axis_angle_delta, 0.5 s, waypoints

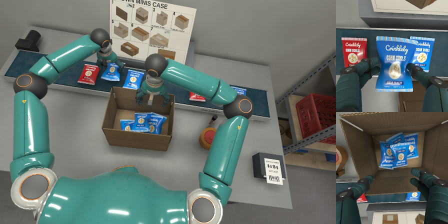R 458 -39 1029, 2 0 -100, 1 100 0, 82, tips 0 -50 146, 12 49 146, -12 49 147. L 665 190 944, 19 -1 -98, -4 -100 0, 59, tips 0 42 145, 12 -34 146, -12 -34 146. Base. Camera 43 -62 1745, 47 -6 -88, 10 -99 11

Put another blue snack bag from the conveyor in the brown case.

right position: 6.0 -13.7 0.2; rotation: -0.04 -0.99 -0.14 4.3; gripper: 8.3; thumb: 0.0 0.0 0.0; index: 0.0 0.0 0.0; middle: 0.0 0.0 0.0
left position: -8.4 -4.2 9.8; rotation: 0.01 0.98 0.20 6.2; gripper: 4.2; thumb: 0.0 -0.8 0.0; index: 0.0 0.8 0.0; middle: 0.0 0.8 0.0
base: 0.0 0.0 0.0
